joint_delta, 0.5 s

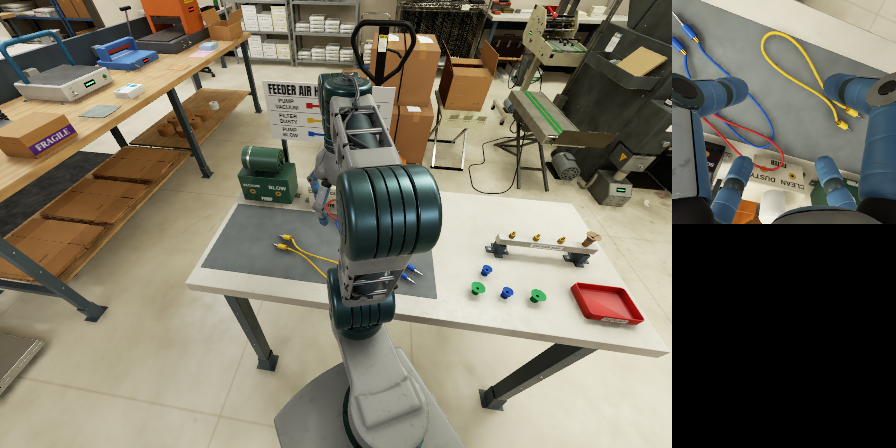R joints 10 8 -18 113 -1 86 -46, 451 -102 257, 0 0 -100, 88 48 0, 93, tips 0 -54 158, 58 0 158, 0 58 158, -58 0 158. Torso joints 595. Base. Head -27 46. Camera 11 127 706, 62 -31 -72, -45 -89 0

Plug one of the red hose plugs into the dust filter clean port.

R526591565581507351705456t500524500i477500500m500477500r523500500
